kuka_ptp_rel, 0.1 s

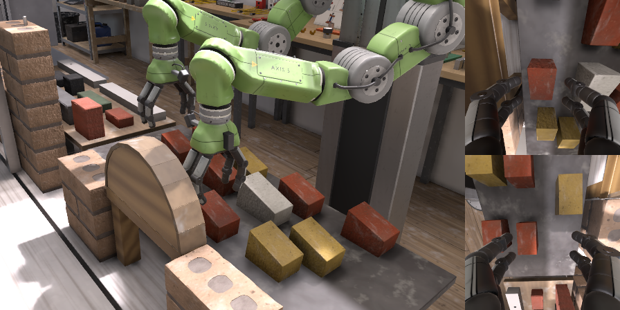R joints 9 -28 63 79 118 150 109, 419 -250 147, 0 0 -100, 100 -1 0, 95, tips 18 -56 146, 18 56 147, -18 56 147, -18 -56 147. L joints -21 -4 49 58 47 -130 69, 491 38 98, 0 0 -100, -100 -1 0, 70, tips 18 43 147, 18 -43 147, -18 -43 147, -18 43 147. Torso joints 689. Base. Camera 958 645 550, -58 -69 -44, -77 64 3

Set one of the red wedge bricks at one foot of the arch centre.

R: GRIP(95.9)
L: PTP_REL {A1 0.05, A2 0.63, A3 -1.43, A4 -0.29, A5 -1.12, A6 1.79, A7 -1.17}
L: GRIP(69.9)
